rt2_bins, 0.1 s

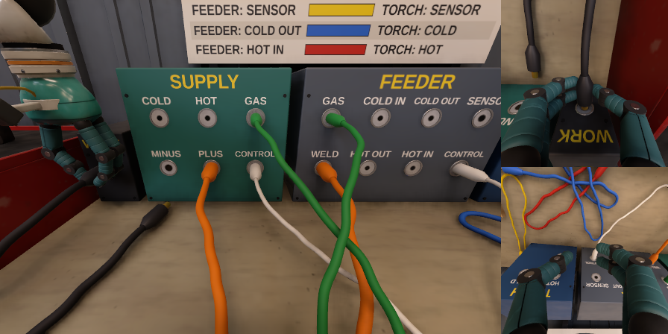R 371 -439 238, 21 4 -98, -16 99 1, 34, tips 0 -26 146, 12 25 147, -12 25 146. L 482 261 79, 9 0 -100, 4 100 0, 17, tips 0 18 145, 12 -17 146, -12 -17 145. Base. Head 0 23. Camera 200 0 211, 92 0 -39, 0 -100 0

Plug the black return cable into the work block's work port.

0 128 128 128 128 128 128 186 128 128 128 128 128 128 128 128 128 131 128 128 128 128 128 249 128 128 128 128 128 128 128 128 128 128 128 128 128 128
